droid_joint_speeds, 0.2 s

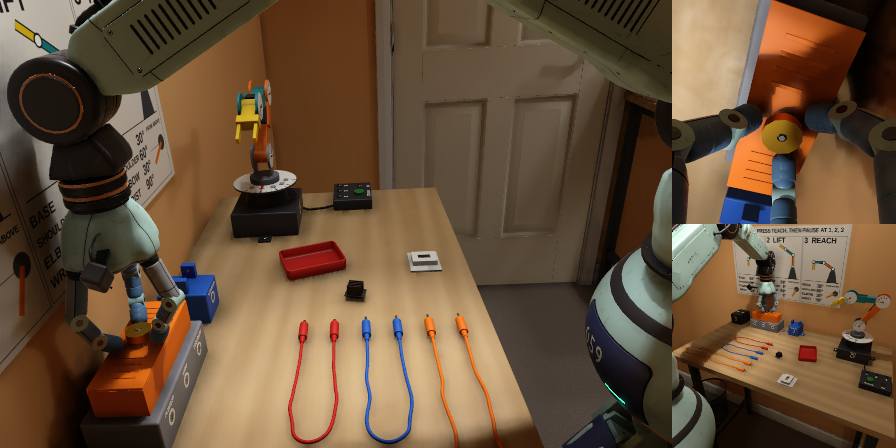R joints -5 44 66 0 62 19, 608 56 103, -1 0 -100, 97 -24 -1, 34, tips 0 -25 147, 22 12 146, -22 13 147. Torso joints 265. Base. Camera 371 509 433, 3 -90 -43, -100 0 -6

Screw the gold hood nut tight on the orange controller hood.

[-0.01, 0.00, 0.00, -0.03, 0.00, -1.80, 0.76, 0.000, 0.000, 0.000, 0.000, 0.000, 0.000, 0.000, 0.000, 0.000, 0.000, 0.000, 0.000, 0.00]
